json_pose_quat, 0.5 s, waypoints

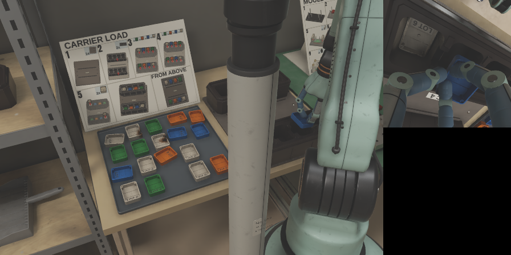R 303 -228 98, 1 15 -99, 2 99 15, 8, tips 0 -9 145, 13 4 147, -13 5 147. Base. Camera -282 371 744, 70 -26 -67, -37 -93 -2
{"arm": {"position": [0.303, -0.228, 0.098], "rotation": [0.005, 0.011, 0.997, 0.074], "gripper": 0.008, "thumb": [0.000, -0.009, 0.145], "index": [0.013, 0.004, 0.147], "middle": [-0.013, 0.005, 0.147]}, "base": [0.000, 0.000, 0.000]}

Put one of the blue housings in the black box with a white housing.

{"arm": {"position": [0.299, -0.230, 0.092], "rotation": [0.001, 0.007, 0.998, 0.068], "gripper": 0.000, "thumb": [0.000, 0.001, 0.140], "index": [-0.006, -0.004, 0.136], "middle": [0.006, -0.003, 0.136]}}
